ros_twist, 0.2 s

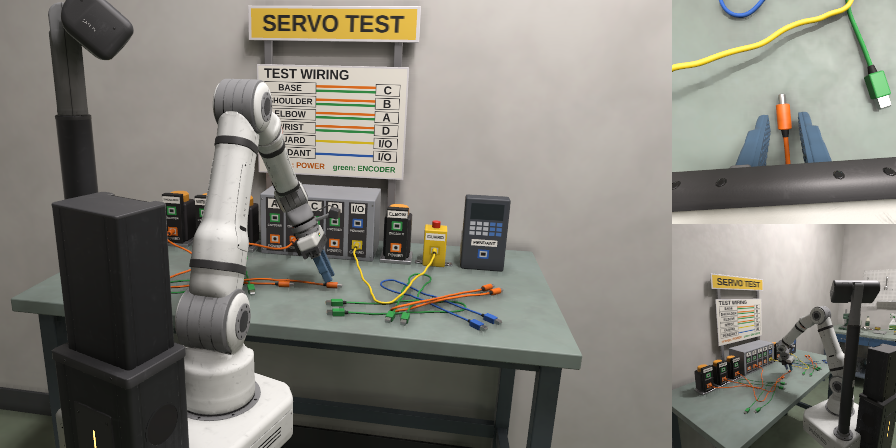R 522 24 35, 15 -41 -90, -93 -36 1, 28. Base. Camera -670 -654 557, 84 47 -27, 49 -87 2

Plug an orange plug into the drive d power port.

twist: {linear: {x: 0.004, y: -0.011, z: -0.054}, angular: {x: 0.00, y: 0.00, z: 0.00}}
gripper: {position: 0.028}
cmd_vel: {linear: {x: 0.000, y: 0.000}, angular: {z: 0.00}}
